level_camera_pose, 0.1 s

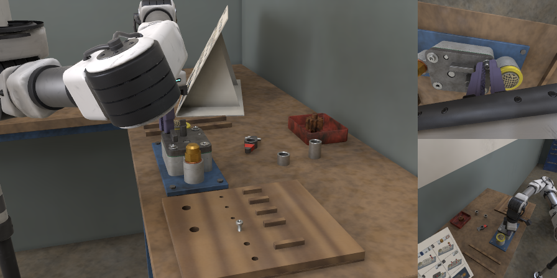R -99 303 873, 1 100 0, -57 0 82, 10. Base. Camera 383, -1 36 93, 100 3 0
R475576468501600500443500582010 B500500500

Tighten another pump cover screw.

R475576468500600500488500599000
